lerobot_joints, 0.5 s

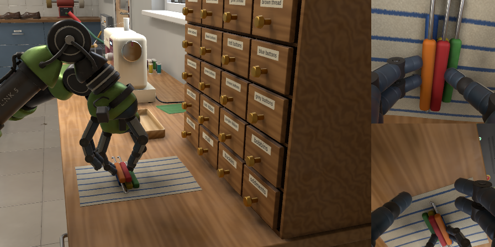R joints -9 -7 136 -15 -92 -161, 427 -194 118, 0 0 -100, -97 26 0, 47, tips 0 -33 145, 12 32 147, -12 32 147. L joints -41 6 107 -25 -82 -142, 459 -44 36, -1 0 -100, 100 1 -1, 23, tips 0 21 145, 12 -20 146, -12 -19 146. Torso joints 548. Base. Camera 341 -925 426, 28 91 -31, 96 -30 1
{"right_j1.pos": -9.2, "right_j2.pos": -6.9, "right_j3.pos": 136.4, "right_j4.pos": -15.2, "right_j5.pos": -92.0, "right_j6.pos": -161.3, "right_grip.pos": 37, "right_thumb_x.pos": 0.0, "right_thumb_y.pos": -32.5, "right_thumb_z.pos": 145.4, "right_index_x.pos": 11.5, "right_index_y.pos": 31.6, "right_index_z.pos": 146.6, "right_middle_x.pos": -11.5, "right_middle_y.pos": 31.6, "right_middle_z.pos": 146.6, "left_j1.pos": -40.7, "left_j2.pos": 5.9, "left_j3.pos": 107.2, "left_j4.pos": -25.1, "left_j5.pos": -81.9, "left_j6.pos": -142.4, "left_grip.pos": 18, "left_thumb_x.pos": 0.0, "left_thumb_y.pos": 20.9, "left_thumb_z.pos": 144.9, "left_index_x.pos": 11.5, "left_index_y.pos": -19.5, "left_index_z.pos": 146.5, "left_middle_x.pos": -11.5, "left_middle_y.pos": -19.4, "left_middle_z.pos": 146.2, "t1.pos": 547.8, "forward.pos": 0.0, "left.pos": 0.0, "turn_left.pos": 0.0}

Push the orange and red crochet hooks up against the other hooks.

{"right_j1.pos": -9.2, "right_j2.pos": -6.9, "right_j3.pos": 136.5, "right_j4.pos": -15.2, "right_j5.pos": -92.0, "right_j6.pos": -161.3, "right_grip.pos": 30, "right_thumb_x.pos": 0.0, "right_thumb_y.pos": -27.5, "right_thumb_z.pos": 145.4, "right_index_x.pos": 11.5, "right_index_y.pos": 26.6, "right_index_z.pos": 146.6, "right_middle_x.pos": -11.5, "right_middle_y.pos": 26.6, "right_middle_z.pos": 146.6, "left_j1.pos": -40.7, "left_j2.pos": 5.8, "left_j3.pos": 106.8, "left_j4.pos": -25.2, "left_j5.pos": -81.2, "left_j6.pos": -142.2, "left_grip.pos": 7, "left_thumb_x.pos": 0.0, "left_thumb_y.pos": 17.9, "left_thumb_z.pos": 144.4, "left_index_x.pos": 11.5, "left_index_y.pos": -16.6, "left_index_z.pos": 146.0, "left_middle_x.pos": -11.5, "left_middle_y.pos": -16.5, "left_middle_z.pos": 146.0, "t1.pos": 547.9, "forward.pos": 0.0, "left.pos": 0.0, "turn_left.pos": 0.0}
